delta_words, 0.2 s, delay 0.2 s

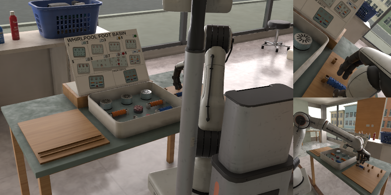R 202 698 1643, -2 100 3, -53 -4 85, 40, tips 21 36 177, 34 97 178, 9 97 178, -14 57 94, -31 56 84. Base. Camera 754, 1 42 91, 100 -2 0

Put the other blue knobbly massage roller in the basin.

R right 1 down 16 away 5 tipaway 0t500500500i500499500m500500500r500500500l500501499 B500500500
